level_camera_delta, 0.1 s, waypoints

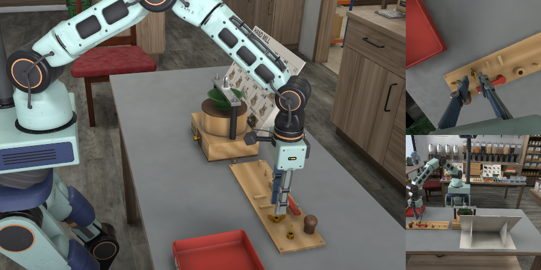R 196 651 837, 0 100 0, -11 0 99, 28. Base. Camera 1521, 1 49 87, 100 -2 0

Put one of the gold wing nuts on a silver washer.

R499525499 B500499500
